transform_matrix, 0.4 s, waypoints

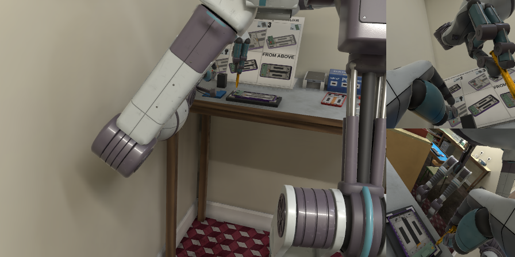R 586 261 938, -9 1 -100, -96 -28 9, 0, tips 24 46 153, 26 69 155, 9 56 79. L 672 355 903, 88 -31 -36, -41 -10 -91, 0, tips 22 -45 154, 25 -71 155, 9 -54 93. Base. Camera -817 214 1254, 92 13 -37, 15 -99 3
right matrix: 0.279 -0.956 -0.093 0.586 -0.960 -0.281 0.009 0.261 -0.035 0.087 -0.996 0.938; gripper: 0.000; thumb: 0.024 0.046 0.153; index: 0.026 0.069 0.155; middle: 0.009 0.056 0.079
left matrix: -0.246 -0.407 0.879 0.672 -0.944 -0.104 -0.313 0.355 0.218 -0.907 -0.359 0.903; gripper: 0.000; thumb: 0.022 -0.045 0.154; index: 0.025 -0.071 0.155; middle: 0.009 -0.054 0.093
base: 0.000 0.000 0.000

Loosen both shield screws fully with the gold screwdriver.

right matrix: 0.531 -0.843 -0.088 0.586 -0.847 -0.531 -0.019 0.260 -0.031 0.085 -0.996 0.937; thumb: 0.027 0.065 0.147; index: 0.027 0.051 0.148
left matrix: -0.247 -0.408 0.879 0.673 -0.944 -0.104 -0.313 0.355 0.219 -0.907 -0.359 0.902; gripper: 0.001; index: 0.024 -0.071 0.156; middle: 0.009 -0.055 0.093
